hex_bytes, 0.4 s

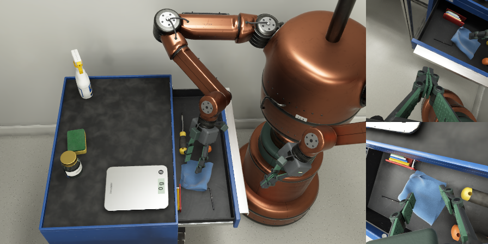R 70 1304 751, -21 91 -36, -58 18 80, 62. L 314 1205 616, -43 90 -10, -23 0 97, 0. Camera 1369, 2 81 59, 100 -2 0

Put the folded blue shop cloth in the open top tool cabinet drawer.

7BD7FE7EFA7491318F9F5800800800800800800FFF
